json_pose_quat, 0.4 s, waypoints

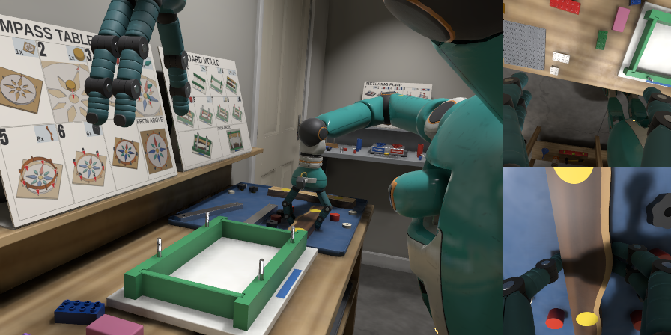R 353 -334 884, 0 0 -100, 99 -17 0, 48, tips 0 -32 145, 12 33 146, -12 34 146. L 470 337 1199, 0 0 -100, 0 -100 0, 126, tips 0 75 145, 12 -74 147, -12 -74 147. Base. Camera 298 702 1218, 19 -96 -19, -98 -20 5
{"right": {"position": [0.353, -0.334, 0.884], "rotation": [0.000, -0.765, -0.644, -0.001], "gripper": 0.048, "thumb": [0.000, -0.032, 0.145], "index": [0.012, 0.033, 0.146], "middle": [-0.012, 0.034, 0.146]}, "left": {"position": [0.470, 0.337, 1.199], "rotation": [0.000, 1.000, 0.001, 0.000], "gripper": 0.126, "thumb": [0.000, 0.075, 0.145], "index": [0.012, -0.074, 0.147], "middle": [-0.012, -0.074, 0.147]}, "base": [0.000, 0.000, 0.000]}

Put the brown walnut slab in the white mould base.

{"right": {"position": [0.355, -0.331, 0.932], "gripper": 0.033, "thumb": [0.000, 0.003, 0.131], "index": [0.012, 0.005, 0.138], "middle": [-0.012, 0.005, 0.138]}}
